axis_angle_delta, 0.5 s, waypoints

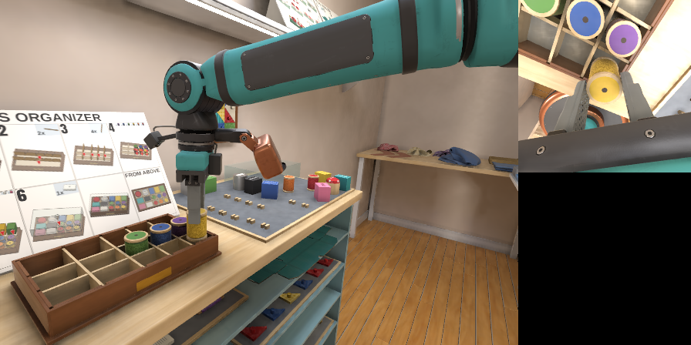R 609 -81 942, 0 0 -100, 32 -95 0, 37. Camera 365 355 1136, 27 -94 -22, -96 -28 4

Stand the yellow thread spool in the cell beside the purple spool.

position: 0.0 0.0 -1.5; gripper: 3.3
